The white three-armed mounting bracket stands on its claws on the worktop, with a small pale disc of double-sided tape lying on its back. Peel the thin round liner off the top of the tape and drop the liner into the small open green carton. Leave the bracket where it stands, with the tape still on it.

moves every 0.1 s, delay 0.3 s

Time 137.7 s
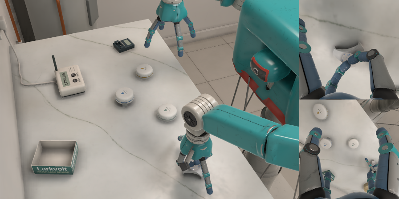C544 R516643457500600500533500406126t500427623i572500623m500572623r428500623e510623521 L530699386500600500406500467000t500507610i594500610m500494609r406500611e580625337

L501501500
hold
L501501501
L501501502
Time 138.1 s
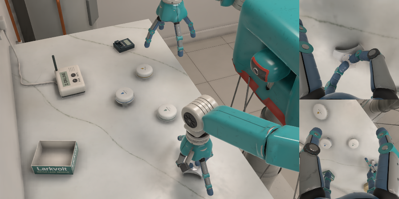C544 R516643457500600500533500406126t500427623i572500623m500572623r428500623e510623521 L530700385500600500406500467006t500510611i597500608m500490611r404500608e581625337

L500501503t500501501
L499500505m500499501
L499500506t500502502
L499500506
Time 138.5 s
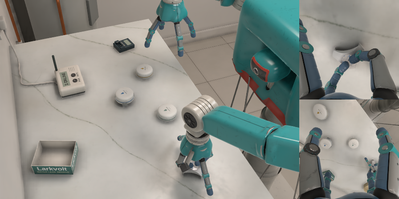C544 R516643457500600500533500406126t500427623i572500623m500572623r428500623e510623521 L530700386500600500406500467005t500509610i596500608m500491610r404500608e580626337

L499500506m500498502
L499500506
L499500506t500503503
L500500505m500498502
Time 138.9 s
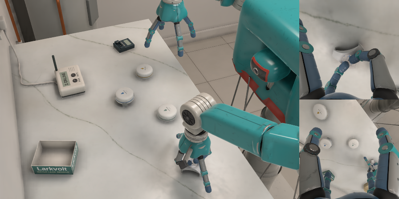C544 R516643457500600500533500406126t500427623i572500623m500572623r428500623e510623521 L529700388500600500406500467005t500509610i596500608m500491610r404500608e579626339

L500501504
L500502502m500498502
L501503501
L501505500t500503503
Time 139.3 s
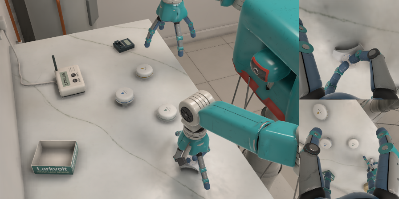C544 R516643457500600500533500406126t500427623i572500623m500572623r428500623e510623521 L529700390500600500406500467006t500509611i596500608m500491611r404500608e578626340

L501506500
L501508500
L501509500m500498503
Lt500504504
Lt500503503m500498502
Lt500499500i499500501m500503499r500500501
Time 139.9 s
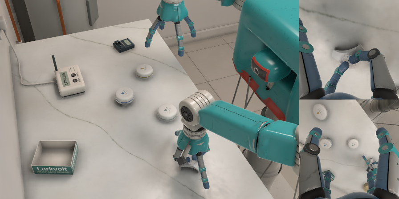C544 R516643457500600500533500406126t500427623i572500623m500572623r428500623e510623521 L529701390499600500406499467005t500509610i596500608m500490610r404500608e577626340

Lt500496498i496500503m500507496r502500502
L502508500t500494497i493500505m500510494r505500504
Lt500495497m500509494r505500504
Lt500498500i495500504m500505498r505500504
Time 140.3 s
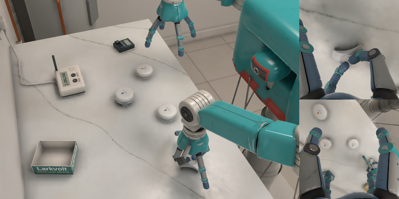C544 R516643457500600500533500406126t500427623i572500623m500572623r428500623e510623521 L528701391499600500406499467005t500509609i596500608m500491609r404500608e577626340

Lt500500502i494500504m500502500r505500504
Lr505500504
Li494500504r506500504
Li494500503r506500504
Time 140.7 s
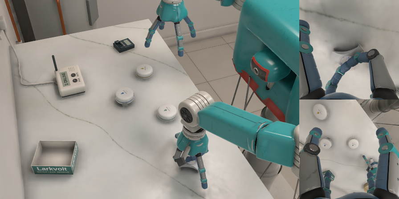C544 R516643457500600500533500406126t500427623i572500623m500572623r428500623e510623521 L528702391499600500406499467000t500505605i589500614m500496605r409500613e577627340

Li494500503r506500504
L502502500i494500503r506500503
L502500500i496500502r506500503
L502497500i496500502
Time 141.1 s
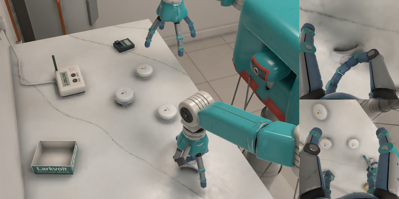C544 R516643457500600500533500406126t500427623i572500623m500572623r428500623e510623521 L528702391499600500406499467000t500505606i582500618m500496605r416500617e577627340

L502495500r504500502
L501493500t500504504i519500488m500495504r482500488
L501493500t500508503i517500490m500491504
Lt500515504i515500491m500484504
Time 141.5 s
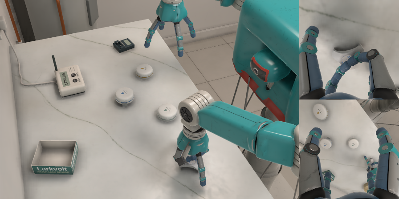C544 R516643457500600500533500406126t500427623i572500623m500572623r428500623e510623521 L529701391500600500406500467000t500506608i577500621m500495607r422500620e577626340

Lt500512501i507500494m500487502
L501498500r498500498
hold
Li503500497
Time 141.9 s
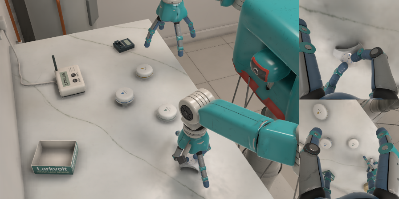C544 R516643457500600500533500406126t500427623i572500623m500572623r428500623e510623521 L529700390500600500406500467018t500516612i593500611m500485611r405500610e577625340

hold
hold
Li502500498
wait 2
Li502500498
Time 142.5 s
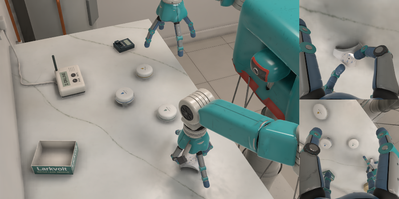C544 R516643457500600500533500406126t500427623i572500623m500572623r428500623e510623521 L529699390500600500406500467029t500521611i593500611m500479611r404500608e577625340

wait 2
L500499500i502500498
L499500499
L500501499i502500498
Li502500498
L501499500i502500498
Lt500496500i505500495m500505500
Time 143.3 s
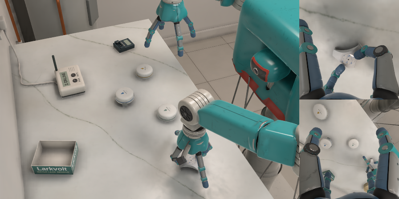C544 R516643457500600500533500406126t500427623i572500623m500572623r428500623e510623521 L528700390500600500406500467029t500521611i592500613m500479611r404500608e577626340

Lt500495500
Lm500505500
Lt500496500m500504500
Lt500500499m500503498
Lt500499498i502500498m500504497r503500503
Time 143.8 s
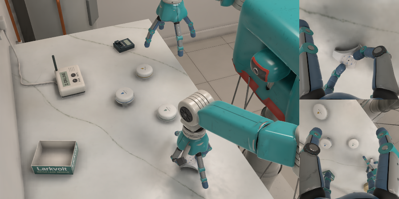C544 R516643457500600500533500406126t500427623i572500623m500572623r428500623e510623521 L528700390500600500406500467023t500518611i591500613m500482612r404500608e577626340

Li501500499r505500504
Lt500497498i499500500m500505498r505500504
L501498501m500504498r504500503
Lr505500503
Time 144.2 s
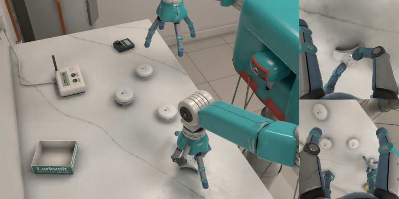C544 R516643457500600500533500406126t500427623i572500623m500572623r428500623e510623521 L528700390500600500406500467021t500518611i592500612m500483612r404500609e577626340

hold
hold
hold
L501497500t500497499i503500498r501500501
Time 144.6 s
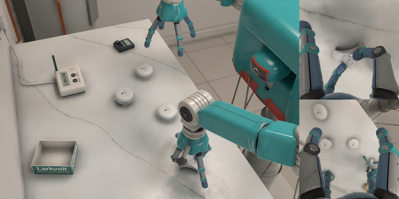C544 R516643457500600500533500406126t500427623i572500623m500572623r428500623e510623521 L529700390500600500406500467021t500518611i588500615m500483612r411500614e577626340

L501496500
hold
hold
hold
Lt500492495i501500499m500511494
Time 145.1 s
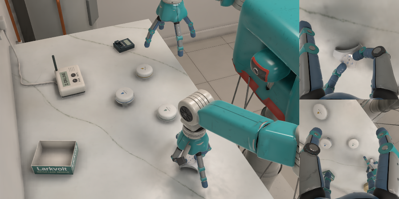C544 R516643457500600500533500406126t500427623i572500623m500572623r428500623e510623521 L529700390500600500406500467021t500518611i589500615m500483612r413500615e577626340

L500499501t500487491m500519487r501500501
L500500501t500481485i498500501m500526477r504500503
L501500500t500481484i497500502m500527475r506500503
Lt500480484m500528475r506500503
Li499500500r505500503
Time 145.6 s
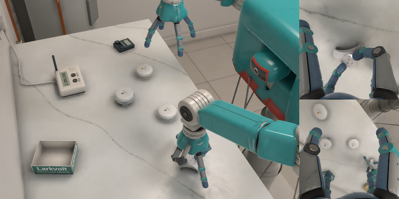C544 R516643457500600500533500406126t500427623i572500623m500572623r428500623e510623521 L528700390500600500406500467021t500518612i590500614m500483612r414500616e577626340

Lt500481484r505500503
Li501500499m500527476
Lt500482485m500526478
hold
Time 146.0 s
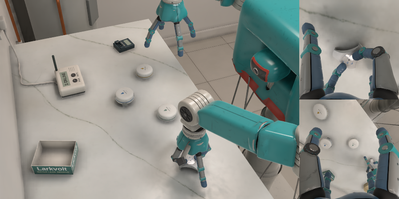C544 R516643457500600500533500406126t500427623i572500623m500572623r428500623e510623521 L528700390500600500406500467021t500517612i584500618m500483612r420500619e577626340

Lt500483486m500525479
Lm500525480r501500500
Lm500524480
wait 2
Lt500491494i502500499m500514492
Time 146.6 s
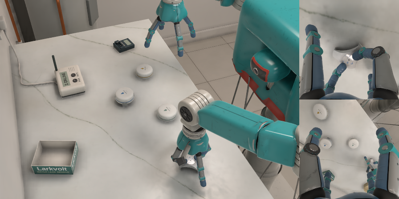C544 R516643457500600500533500406126t500427623i572500623m500572623r428500623e510623521 L528700390500600500406500467021t500517612i581500620m500483612r424500622e577626340

Lt500500501i501500500m500501500
Lt500502500m500499500
Lt500503500m500497500
Lt500503500
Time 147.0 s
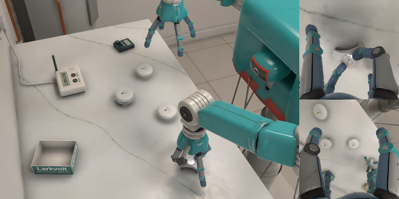C544 R516643457500600500533500406126t500427623i572500623m500572623r428500623e510623521 L528700390500600500406500467021t500517612i581500620m500483612r424500622e577626340

Lt500502500m500497500r499500500
Li502500499r496500498
hold
Li502500499
hold
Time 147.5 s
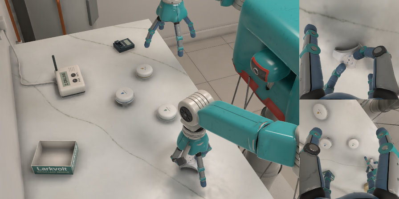C544 R516643457500600500533500406126t500427623i572500623m500572623r428500623e510623521 L528700390500600500406500467026t500520612i581500620m500481612r424500622e577626340

L501498501t500494499i513500490m500506499r483500488
hold
Lm500506499
Lt500496500m500501500
Lt500498498m500505497r498500499
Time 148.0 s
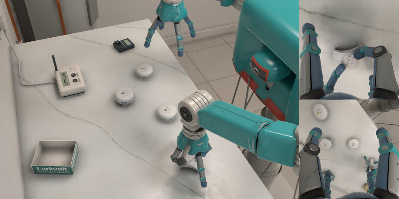C544 R516643457500600500533500406126t500427623i572500623m500572623r428500623e510623521 L528700390500600500406500467026t500520612i585500618m500481612r418500618e577626340

Lt500490492i499500501m500516488r500500501
Lt500498499i501500499m500504498r499500500
Lt500493496i499500501m500510493r504500503
Lt500503504i501500499m500494506r500500499
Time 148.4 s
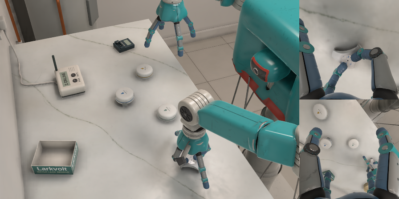C544 R516643457500600500533500406126t500427623i572500623m500572623r428500623e510623521 L528700390500600500406500467014t500513611i596500609m500486611r404500608e577626340

Lt500499500i499500500m500503500r501500500
Lt500504504i501500499m500493506r497500497
Li502500498r495500495
hold
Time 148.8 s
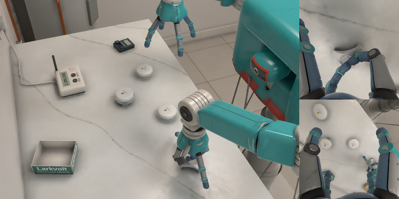C544 R516643457500600500533500406126t500427623i572500623m500572623r428500623e510623521 L528700390500600500406500467000t500507607i595500610m500495605r407500612e577626340

Lt500504501m500494502
L502499501m500496500r497500497
Lt500505500i503500497m500494500r497500497
L502499501t500504500
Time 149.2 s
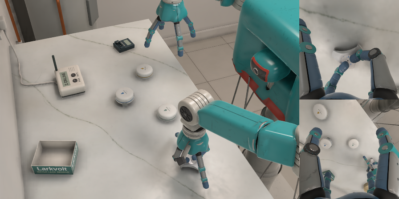C544 R516643457500600500533500406126t500427623i572500623m500572623r428500623e510623521 L528700390500600500406500467008t500511611i594500611m500490611r407500612e577626340

Lt500505500m500494500
Lt500504500i503500497m500496500
Lt500504500
L501498500
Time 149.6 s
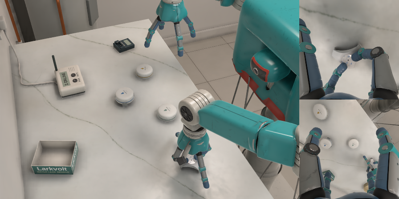C544 R516643457500600500533500406126t500427623i572500623m500572623r428500623e510623521 L529700390500600500406500467018t500516611i594500611m500484611r407500612e577626340

Lt500501500
L501498500501500499500
Lt500499500
hold
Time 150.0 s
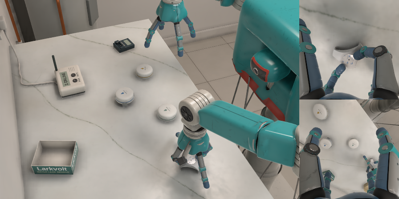C544 R516643457500600500533500406126t500427623i572500623m500572623r428500623e510623521 L529700390500600500406500467026t500520611i594500611m500481611r407500612e577626340

hold
Lt500495500i502500498m500505500
hold
Lt500499500m500501500
Lt500498499i501500499m500503498r498500498
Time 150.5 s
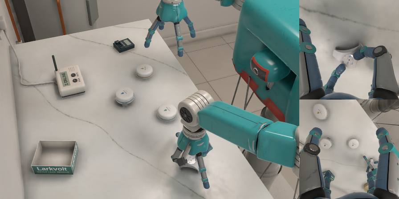C544 R516643457500600500533500406126t500427623i572500623m500572623r428500623e510623521 L529700390501600501406501467026t500520611i594500611m500480611r407500612e577626340

Lt500500499i503500497m500502499r497500497
Lt500498499i501500499m500504498r498500498
Li500500499m500503499r499500499
Li499500500r500500499
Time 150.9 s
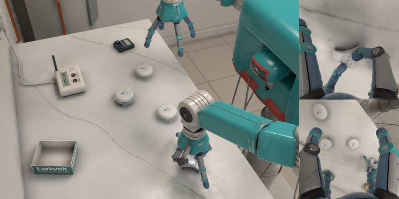C544 R516643457500600500533500406126t500427623i572500623m500572623r428500623e510623521 L529700390501600501406501467019t500516611i593500611m500484611r407500612e577626340

Lt500500501i504500496m500500501r495500496
Lm500498502
hold
hold
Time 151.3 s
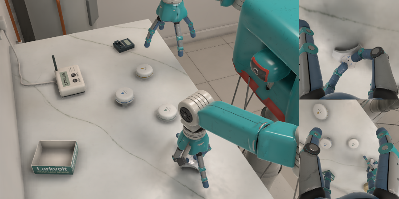C544 R516643457500600500533500406126t500427623i572500623m500572623r428500623e510623521 L529700390501600501406501467014t500515610i590500614m500487609r410500614e577626340

L501497501m500501500
L501496501500498500500t500499500i503500497m500500501
L501496500500487500500m500501500
L501497500499474500500m500499500
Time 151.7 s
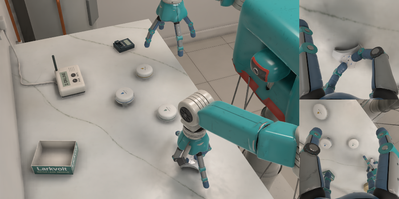C544 R516643457500600500533500406126t500427623i572500623m500572623r428500623e510623521 L529700390501600501406501467016t500515611i592500612m500486611r404500609e577626340

L501498500499468500500
L501499501500469500500
L502499501501478499500
L503498502501487499500
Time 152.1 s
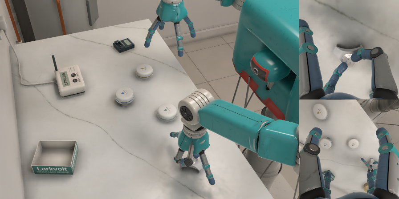C544 R516643457500600500533500406126t500427623i572500623m500572623r428500623e510623521 L529699390501600500417501444015t500514611i591500613m500486611r404500609e578625340

L504498504501492499500
L504498504501493498500m500501500
L503500503501496499500
L501502501
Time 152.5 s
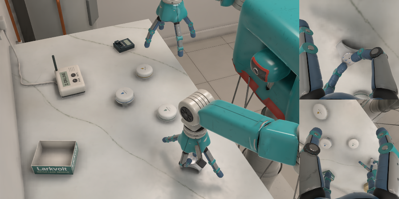C544 R516643457500600500533500406126t500427623i572500623m500572623r428500623e510623521 L530699391502600502437503423016t500514611i591500613m500485611r404500609e578625340

L501502500
L501501500
L501501500t500501501
L501501500
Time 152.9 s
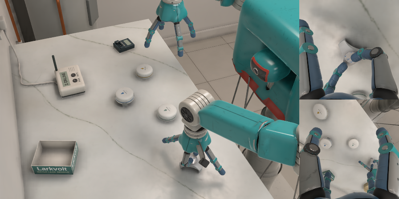C544 R516643457500600500533500406126t500427623i572500623m500572623r428500623e510623521 L530700392503600503441505420015t500514611i591500613m500486611r404500609e578625340

hold
Lt500502502
Lt500502503
Lt500503503
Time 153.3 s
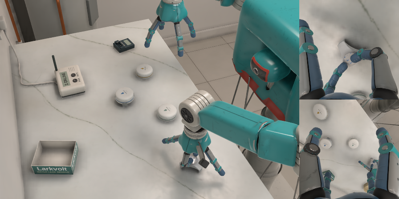C544 R516643457500600500533500406126t500427623i572500623m500572623r428500623e510623521 L530701392503600503441504420014t500513610i591500613m500486611r404500609e578626340

hold
L502501501499500500500t500503504
L502501500499500501500t500499503i505500495m500503500
L501501500t500501501i504500496m500502499r501500500e499497502
Lt500499500i503500497m500503499r502500501
Li502500498r502500502
L501501500
Li502500498m500502499r499500499
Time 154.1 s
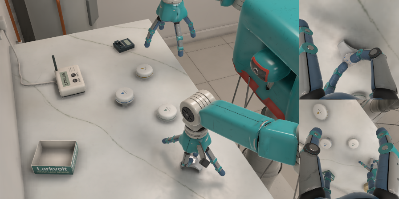C544 R516643457500600500533500406126t500427623i572500623m500572623r428500623e510623521 L530701392501600502441503420011t500511610i591500613m500487611r404500609e578625340

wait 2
Lr501500501
Lr503500502
hold
Lr501500500
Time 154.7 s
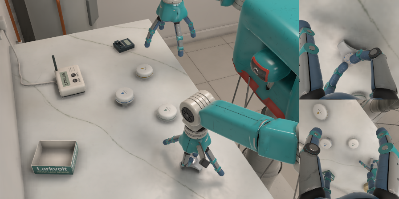C544 R516643457500600500533500406126t500427623i572500623m500572623r428500623e510623521 L530701392502600502441503420010t500511609i589500614m500488611r407500611e577624341

Lr501500500
hold
hold
L501500499500500499500i503500497m500502499r500500501
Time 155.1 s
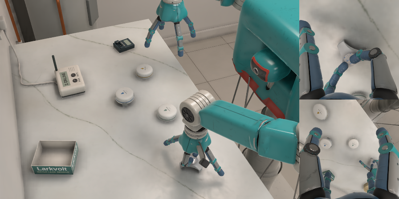C544 R516643457500600500533500406126t500427623i572500623m500572623r428500623e510623521 L530701392502600502441503420009t500511609i589500615m500488611r410500613e577624341

L501500499501500499500
L501500500501500499500r501500501
L501500500501500499500r501500500
L501500500502500498500i503500497r499500499
Lr501500500
